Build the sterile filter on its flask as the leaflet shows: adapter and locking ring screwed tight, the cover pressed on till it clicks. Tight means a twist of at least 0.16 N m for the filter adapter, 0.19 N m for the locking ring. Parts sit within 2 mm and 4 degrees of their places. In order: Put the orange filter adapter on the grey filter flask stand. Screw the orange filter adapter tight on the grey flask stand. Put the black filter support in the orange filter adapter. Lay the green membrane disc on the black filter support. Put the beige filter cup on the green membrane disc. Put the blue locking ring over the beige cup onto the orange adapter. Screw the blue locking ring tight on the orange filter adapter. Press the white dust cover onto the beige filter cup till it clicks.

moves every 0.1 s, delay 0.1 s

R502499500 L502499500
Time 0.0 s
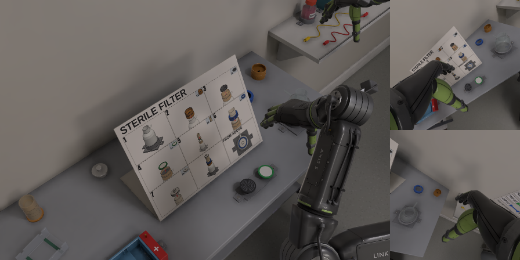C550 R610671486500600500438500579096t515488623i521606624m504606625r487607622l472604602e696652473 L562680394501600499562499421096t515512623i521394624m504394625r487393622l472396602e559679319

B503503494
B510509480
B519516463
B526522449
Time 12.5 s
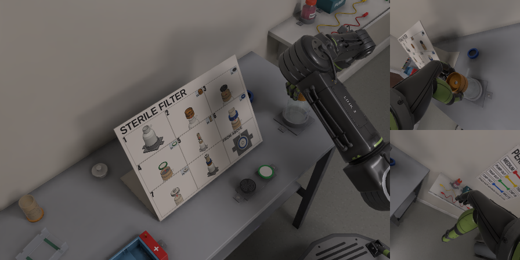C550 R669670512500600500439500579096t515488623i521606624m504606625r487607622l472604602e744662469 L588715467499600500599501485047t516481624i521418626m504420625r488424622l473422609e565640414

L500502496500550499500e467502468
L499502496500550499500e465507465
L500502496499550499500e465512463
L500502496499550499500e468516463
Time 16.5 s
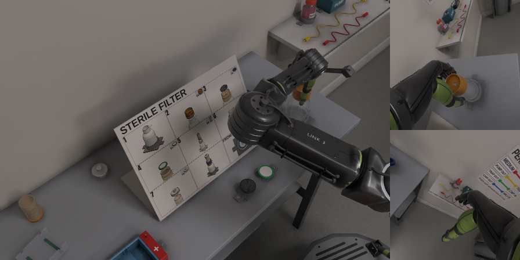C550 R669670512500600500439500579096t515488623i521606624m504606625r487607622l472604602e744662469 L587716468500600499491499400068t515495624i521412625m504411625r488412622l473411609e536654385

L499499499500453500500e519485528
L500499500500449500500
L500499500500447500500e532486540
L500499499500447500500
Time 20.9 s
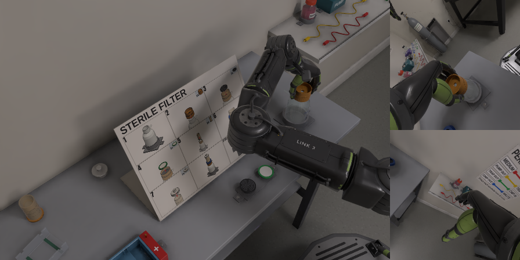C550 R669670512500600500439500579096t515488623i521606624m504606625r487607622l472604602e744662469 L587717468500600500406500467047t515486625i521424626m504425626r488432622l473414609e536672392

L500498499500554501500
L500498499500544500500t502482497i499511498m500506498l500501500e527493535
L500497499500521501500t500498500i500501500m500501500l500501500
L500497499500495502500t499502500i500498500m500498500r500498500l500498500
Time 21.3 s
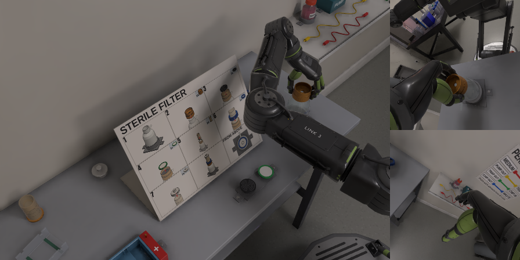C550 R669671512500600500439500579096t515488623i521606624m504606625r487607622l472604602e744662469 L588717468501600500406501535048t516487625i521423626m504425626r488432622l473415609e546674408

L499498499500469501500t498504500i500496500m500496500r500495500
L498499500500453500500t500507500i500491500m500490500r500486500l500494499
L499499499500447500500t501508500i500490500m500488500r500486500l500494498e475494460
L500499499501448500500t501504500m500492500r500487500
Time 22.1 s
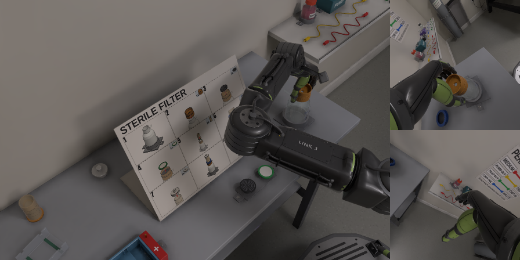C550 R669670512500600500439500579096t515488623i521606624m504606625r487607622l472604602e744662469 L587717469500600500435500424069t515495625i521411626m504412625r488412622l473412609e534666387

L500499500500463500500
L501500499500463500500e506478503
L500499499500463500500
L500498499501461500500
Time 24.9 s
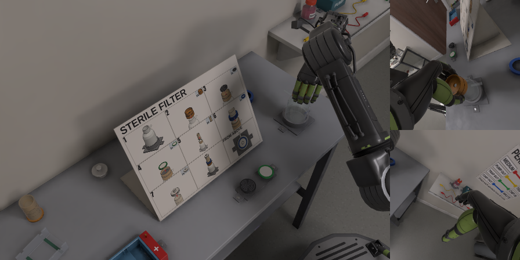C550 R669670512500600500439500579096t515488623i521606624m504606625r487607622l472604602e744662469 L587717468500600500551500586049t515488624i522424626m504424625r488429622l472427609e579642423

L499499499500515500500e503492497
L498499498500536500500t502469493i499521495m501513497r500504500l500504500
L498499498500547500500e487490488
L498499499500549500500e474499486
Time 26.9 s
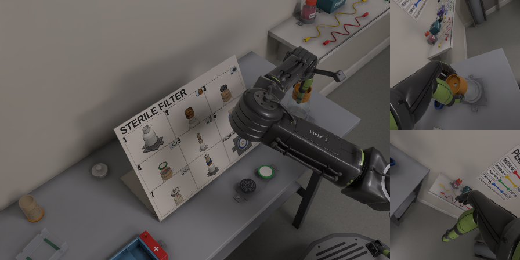C550 R669670512500600500439500579096t515488623i521606624m504606625r487607622l472604602e744662469 L587718469499600500454499411047t516487625i521425625m504426625r488433622l472431609e537651385

L501498498500539500500e496540511
L500498498501544500500
L500497498501544500500
L501497498501539500500
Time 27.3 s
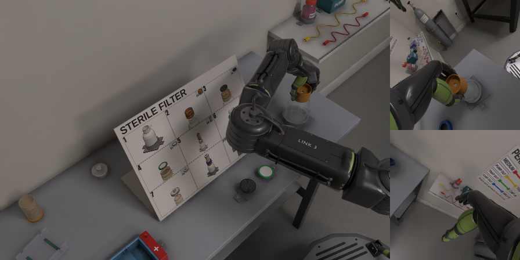C550 R669670512500600500439500580096t515488623i521606624m504606625r487607622l472604602e744662469 L588718469500600500411500454047t516487624i521425625m504426625r488433622l472431609e535668390

L500498498500536500500t500469493i499520496
L500498498500535501500
L500498498500535501500t497469493e519501527
L500498497500535500500
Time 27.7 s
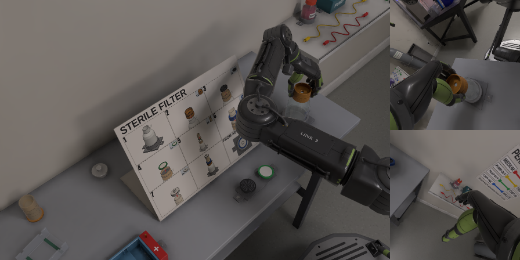C550 R669670512500600500439500579096t515488623i521606624m504606625r487607622l472604602e744662469 L588718469500600500400500507046t520487625i521424626m503426626r488433622l472431609e541673401

L500498497500527500500t492469493i500521495
L499498498500513501500t488469492
Lt485469492
hold
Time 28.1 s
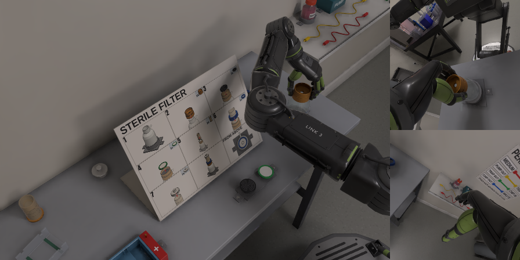C550 R669670512500600500439500579096t515488623i521606624m504606625r487607622l472604602e744662469 L588718468501600500406501535045t525486625i520425626m503426625r488433622l472431609e547673409

Lt483469492i501521495
Lt495485498i501511498m501506499
Lt503500500i499500500m500501500
Lt503502500i499498500m500498500r500498500l500498500
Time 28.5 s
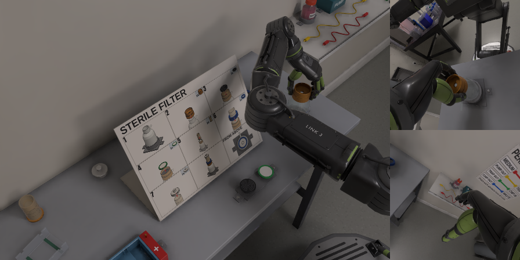C550 R669670512500600500439500579096t515488623i521606624m504606625r487607622l472604602e744662469 L588718468500600500406500535046t523487625i521424626m502426626r488433622l472431609e547673409

L500499499500501500500t502504500i499496500m500496500r500495500l500495500
Lt498508499i500491499m501489499r500488500l500484500
Lt494510499i500488499m501486499r500482500l500483500
Lt493506500i501492500m501490500r500484500l501488500
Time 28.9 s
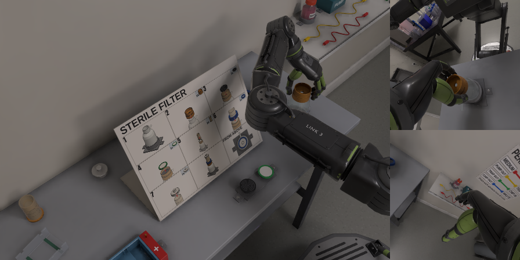C550 R669670512500600500439500579096t515488623i521606624m504606625r487607622l472604602e744662469 L588718468500600500407500536061t523493624i520416625m503417625r488424622l472419610e548673410

Lt494501500m501496500
L500498498l501499500
L499492498t498498500l500498499
L499483498e501490500
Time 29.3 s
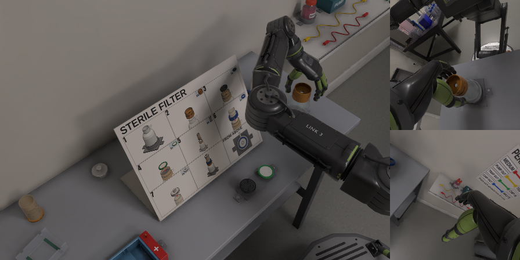C550 R669670512500600500439500579096t515488623i521606624m504606625r487607622l472604602e744662469 L588717468500600499407500536070t516496624i521410626m504411625r488411622l473411609e548673410

L499474497501497500500t499500500e499486498
L497470493500493500500t499500500e495485492
L488475480500488500500
L478485467500482500500
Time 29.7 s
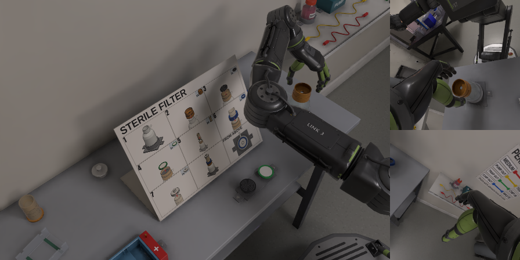C550 R669671512500600500439500579096t515488623i521606624m504606625r487607622l472604602e744662469 L587706466500600500404500529070t515496624i521410626m504411625r488411622l473412610e546667407

L473495459500476499500
L472502457500473499500
L473506458500471499500e476506430
L474509459500470499500e484506431
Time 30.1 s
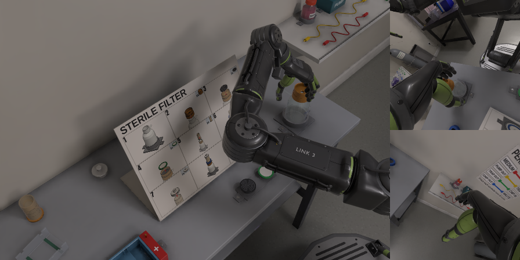C550 R668670511500600500439500579096t515488623i521606624m504606625r487607622l472604602e744662469 L575705449500600500400500492070t515496624i521410626m504411625r488411622l473412610e533668383

L474511459500470499500
L474512459500470499500
L474513459500470499500
L474515460500470500500
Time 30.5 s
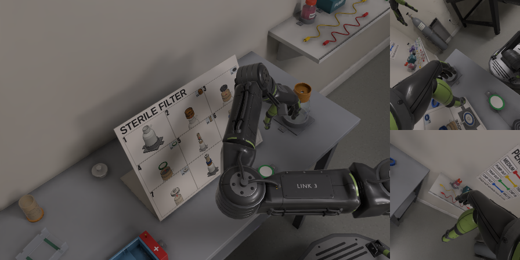C550 R669670511500600500439500579096t515488623i521606624m504606625r487607622l472604602e744662469 L563710430501600501415502448070t515496624i521410626m504411625r488411622l473412610e528672351

L474516461500471500500
L475517461500471499500
L476518462500470500500
L477519464500471500500e532510449
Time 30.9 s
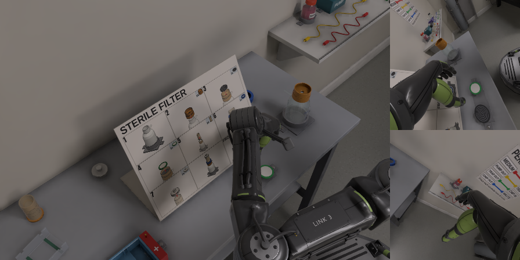C550 R668670511500600500439500579096t515488623i521606624m504606625r487607622l472604602e743662469 L551718413501600502447503415070t515496624i521410626m504411625r488411622l473412610e536677322

L481518469500475500500e529508461
L485517476500479500500e525503470
L489516484500485500500e518501480
L494513491500491500500
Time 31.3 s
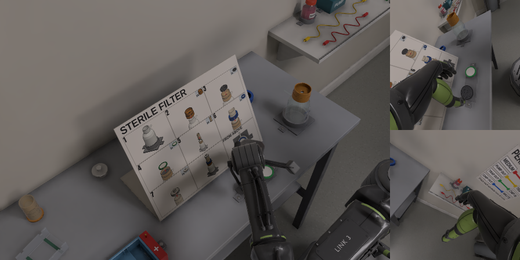C550 R669670511500600500439500579096t515488623i521606624m504606625r487607622l472604602e743662469 L543726400501600503481503402070t515496624i521410626m504411625r488411622l473412610e549680304

L498508496500496500500
hold
hold
hold
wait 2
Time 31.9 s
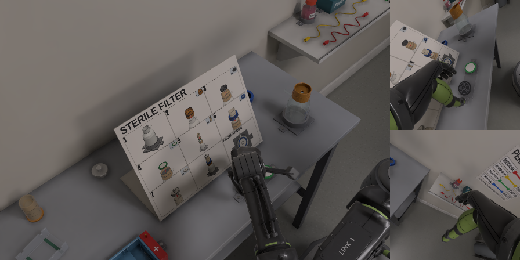C550 R669670511500600500439500579096t515488623i521606624m504606625r487607622l472604602e744662469 L542729398501600503487503401070t515496624i521410626m504411625r488411622l473412610e552680300

L501499501
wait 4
Lt500503500i501496500m500498500r500505499l499497499
Lt500509500i501492500m501492500r500524492l501513502
Lt500514499i502487499m502487500r501544471l505539491
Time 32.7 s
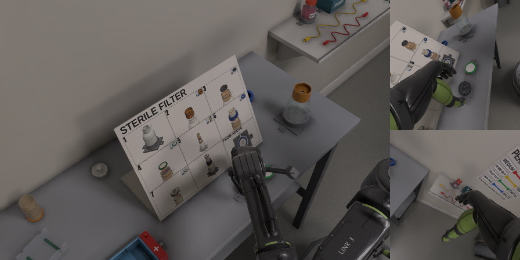C550 R669670511500600500439500579096t515488623i521606624m504606625r487607622l472604602e744662469 L542729399501600503487503401071t515496624i521409626m504410625r488412622l473412610e551680301

Lt500513499i502489499m502486500r502540456l506548466
Li502493499r501521458l502529451
Lr501504475l500507465
Ll500498486
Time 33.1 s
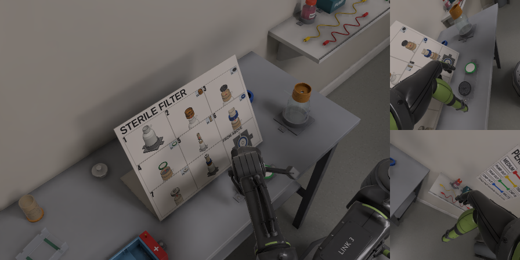C550 R669670511500600500439500579096t515488623i521606624m504606625r487607622l472604602e744662469 L542729399501600503487503401096t515512623i524395624m506395625r489460577l479464577e551680301

Ll500498495
L500503500t500493501i500505501m500505500r500500499l501499496
L499509501r500500499
L498516501t500485501i500511500m500512500
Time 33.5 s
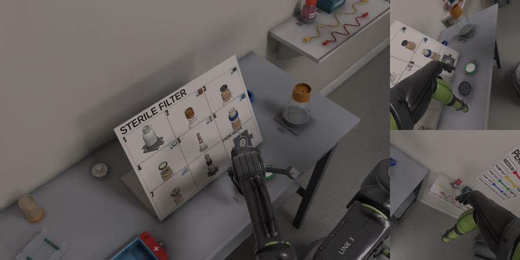C550 R669670511500600500439500579096t515488623i521606624m504606625r487607622l472604602e744662469 L542730399501600503487503401096t515510623i524397625m506395625r490460567l478461561e551680301

L497522501t500487500m500512500
L498524501t500488500i500505498m500512500
L499522501i500508499m500505500
L500518500i500505500m500505500e498502502
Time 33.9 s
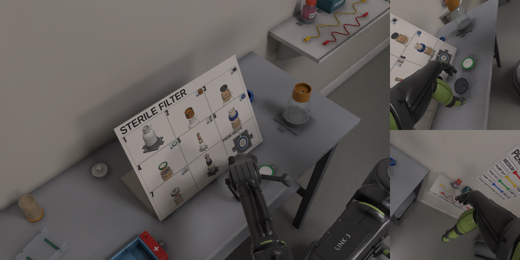C550 R669670511500600500439500579096t515488623i521606624m504606625r487607622l472604602e744662469 L541739399501600503487503401070t515494624i524408625m506410625r490460566l479461560e550679302

L500513500i500501500m500501500
L500507500t500494500i500501500m500502500r500500499l500500499
L501502500t500499500i500503500m500502500r501500500l500499500
Lt500496500m500503500r500500499
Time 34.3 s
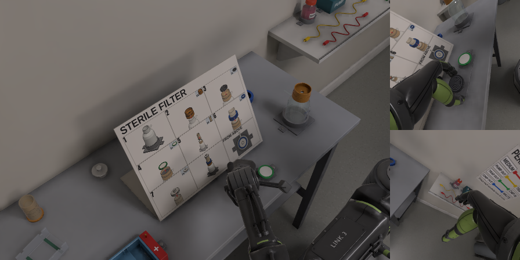C550 R669670511500600500439500579096t515488623i521606624m504606625r487607622l472604602e743662469 L540745399501600503487503401062t515490624i524413625m506413625r490460566l479461560e549680303

Lt500491499i499506500m500505499r500500498l500500498
Lt500489499i499507500r500500497l500500497
L500498499t500494500i500506500r500500497
L500491499t500495500r500500497l501499498
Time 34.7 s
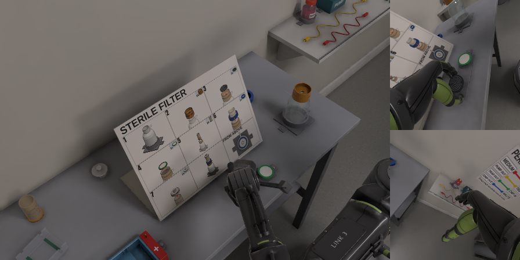C550 R669670511500600500439500579096t515488623i521606624m504606625r487607622l472604602e743662469 L541745399501600503487503401054t515486624i523416625m506418625r490460563l479460557e549680303

L501487501t500497500
L501491501t500501500r500500501l500500501
L500496500t500505500i500499500m500499500l500501503
Lt500506500i500498500m500498501r500500502
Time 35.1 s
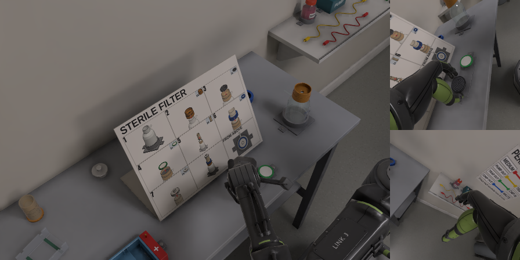C550 R669670511500600500439500579096t515488623i521606624m504606625r487607622l472604602e744662469 L541742399501600503487503401050t515484624i524419625m506419624r490460562l479460557e550679303

Lr500500502l500500502
L501499500t500495500i500505500m500504500r500500503l500500501
Lt500494500
Li500505500m500505500
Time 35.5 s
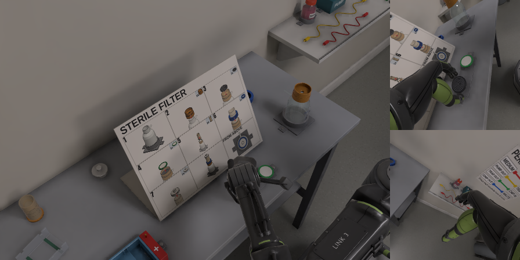C550 R669670511500600500439500579096t515488623i521606624m504606625r487607622l472604602e744662469 L540742399501600503487503401050t515485624i524420625m506420625r490460565l479461559e550679303

Lt500501500i500505500m500504500
Lm500504500
Li500504500m500505500
Li500504500m500504500
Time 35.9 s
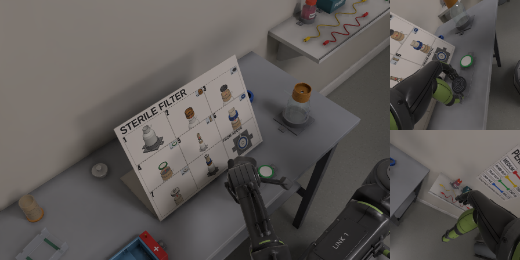C550 R669670511500600500439500579096t515488623i521606624m504606625r487607622l472604602e743662469 L540742399501600503487503401045t515485624i524426625m506425625r490460566l479461559e550679303

Li500499500m501504500
Li500499500m501504500
Lm500504500
Lm500505500
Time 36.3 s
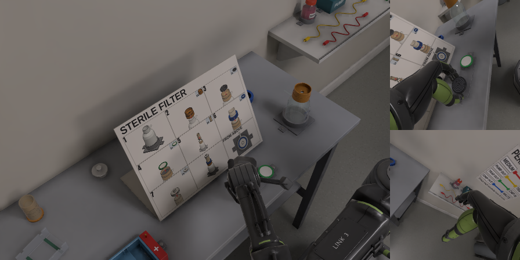C550 R669670511500600500439500579096t515488623i521606624m504606625r487607622l472604602e743662469 L540742399501600503487503401042t515486624i524426625m507430625r490460566l479461559e550679303

L500498500t500497500m500501500
L501493500t500492500i500503500m500502499r500500499l500500499
L501486500t500491500r500500497l500500497
L503478503i499504500m500503499l501500497
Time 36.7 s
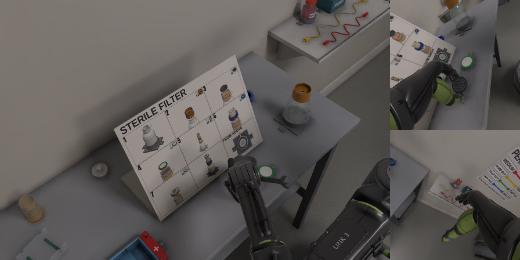C550 R668670511500600500439500579096t515488623i521606624m504606625r487607622l472604602e744662469 L541740399501600503487503401040t515484624i524426625m506431625r490460565l479461559e550679302

L506472507t500495499r500500497
L513469517r500500497l500499498e490503511
L518468526i500504499
L522469533r499499498l500499498
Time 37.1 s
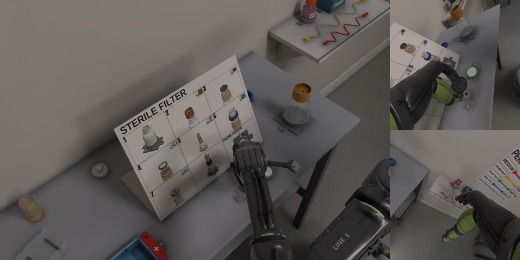C550 R669670511500600500439500579096t515488623i521606624m504606625r487607622l472604602e743662469 L544727405501600503487503401039t515484624i523427626m507432625r491460561l479460555e548680304

L524472536
L526474537t501493499
L527476538r500499499
L527478539t501494500
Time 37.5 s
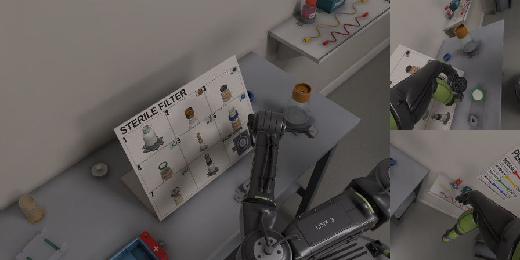C550 R668670511500600500439500579096t515488623i521606624m504606625r487607622l472604602e743662469 L555715421501600503487503401039t515483624i524427625m507432625r490459560l479459554e537677320

L526479539
L527480540
L528482540
L528484540e498485559
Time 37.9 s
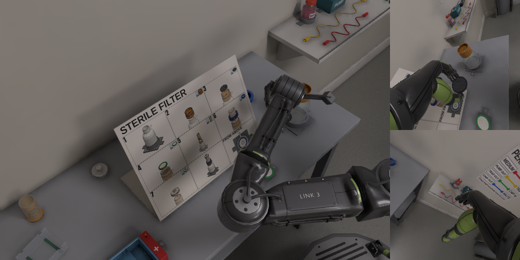C550 R668670512500600500439500579096t515488623i521606624m504606625r487607622l472604602e743662469 L567707439501600503487503401039t515484625i524427625m507432625r490459559l479459554e529673344

L528486540e503482557
L528488540e506485553
L527492538t500493499l500500499e510490551
L524498533500500500500t500492499i499504499m500503499r500499499
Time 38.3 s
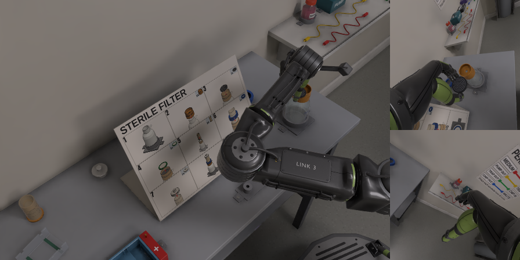C550 R669670512500600500439500579096t515488623i521606624m504606625r487607622l472604602e744662469 L579702458501600502487503401039t515484625i524427625m507432625r490459559l479459554e529666369

L519504527
L512509517r500499499
L506510508r500500499
L502506502
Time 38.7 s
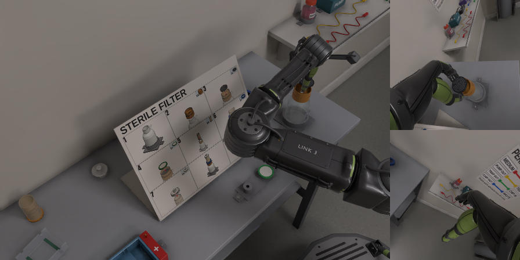C550 R669670512500600500439500579096t515488623i521606624m504606625r487607622l472604602e744662469 L586704469501600502487502401039t515483624i524427625m507432625r490458558l478459553e533665384

L500502500
hold
hold
hold
hold
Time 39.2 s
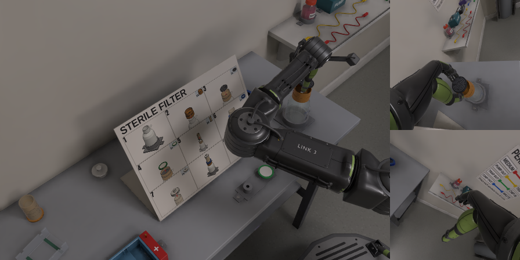C550 R669670512500600500439500579096t515488623i521606624m504606625r487607622l472604602e744662469 L586706469501600502487502401039t515483624i524427625m507432625r490458558l478459553e534666385

L500499498
hold
L500498498
hold
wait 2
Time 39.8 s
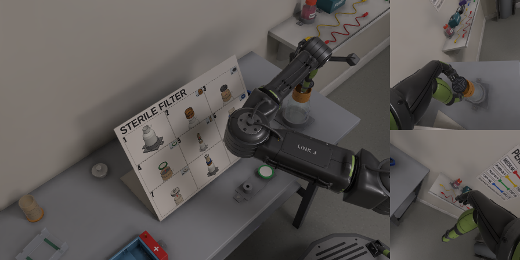C550 R669670512500600500439500579096t515488623i521606624m504606625r487607622l472604602e744662469 L586706469501600502487502401039t515483624i524427625m507432625r490458558l478459553e533666385

L498504499
L496508499
L497509499
L499507499
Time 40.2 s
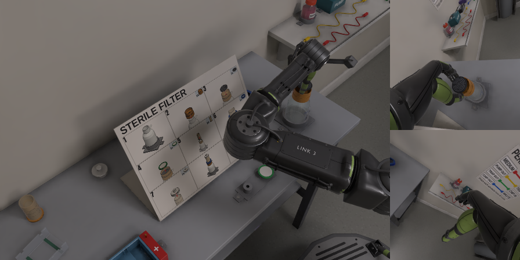C550 R669670512500600500439500579096t515488623i521606624m504606625r487607622l472604602e744662469 L585708469501600502487502401039t515483624i524427625m507432625r490458558l478459553e533667385

hold
hold
hold
Lt500496500i500502500m500501500
Lt500501500i500501500m500501500
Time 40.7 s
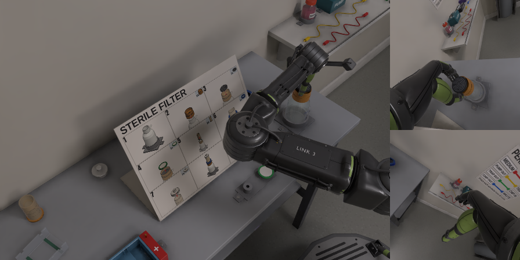C550 R669670512500600500439500579096t515488623i521606624m504606625r487607622l472604602e744662469 L585709469501600502487503401039t515483624i524427625m507432625r490458558l478459553e533668384

Lt500502500i500498500m500498500
Lt500504500i500496500m500495500
Lt500509500i500489500m500484500r500500502l500500502
Lt500507500i500491500m500482500r500500503l501502503
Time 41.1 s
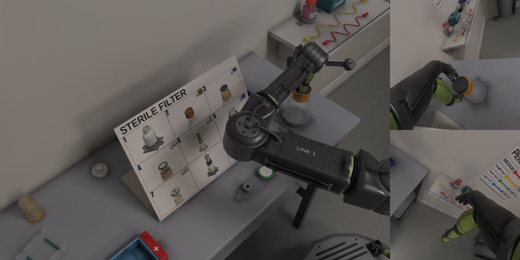C550 R669670512500600500439500579096t515488623i521606624m504606625r487607622l472604602e744662469 L585710469501600502487502401046t515487625i524423625m507428625r490458558l478459553e533668384

Lt500502500m500488500r500500504l501502503
Lm500498500l501501503
Lr500500502l500500502
Lr500500502l500500502
Ll500500502
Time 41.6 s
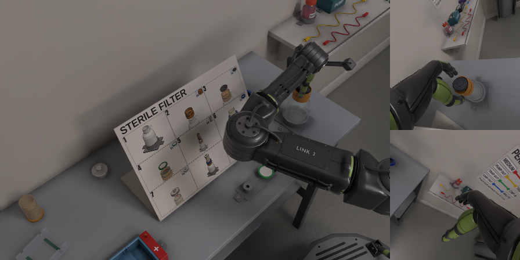C550 R669670512500600500439500579096t515488623i521606624m504606625r487607622l472604602e744662469 L585710469501600502487502401060t515491625i524416625m507415625r490458563l479461558e533668384

Lr500500502
Lr500501501l500500501
L500496499
L500490499r500501501
L501487499500496500500
L501487499500490500500r500501501
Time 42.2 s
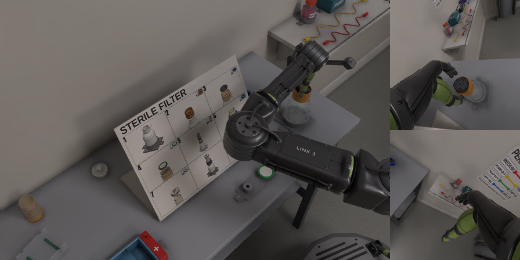C550 R669670512500600500439500579096t515488623i521606624m504606625r487607622l472604602e744662469 L585708469501600502487502401060t515491625i524416625m507415625r490459565l478461559e533668384

L502490499500482500500
L502493499500472500500e509486516
L503496499500464501500t500496500i500505500m500505500e514483524
L503497500500459501500e518486531
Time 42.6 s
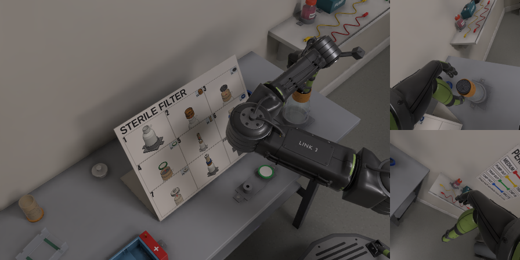C550 R669670512500600500439500579096t515488623i521606624m504606625r487607622l472604602e744662469 L586704469500600502515502401060t515491625i524416625m507415625r490460566l479461559e535663388

L504499500500458500500t500499500i500501500m500501500
L504500500500458500500t500495500i500502500m500502500r500500499l500500499e527485535
L503500499500457500500t500497500i500505500m500505500r499500500l500500501e532475532
L503500499499457500500t500489500i500512500m500512500l500500501e537466527
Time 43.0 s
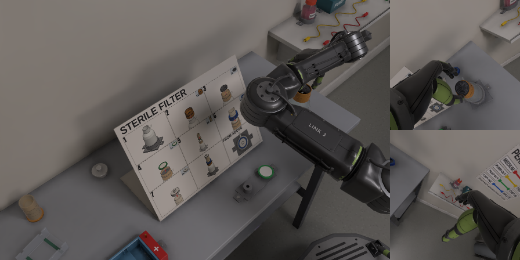C550 R669670512500600500439500579096t515488623i521606624m504606625r487607622l472604602e744662469 L587703469499600502570502429053t515487625i524420625m507419625r490460566l478461559e545657403

L504500499499457500500t500489500i500512500m500512500r500500501e541462523
L503500499499458501500t500489500i500512500m500512500e543465519
L502500499500460501500t500491500i500505500m500505500e541473516
L502500499500462500500t500495500i500504500m500504500e532488515
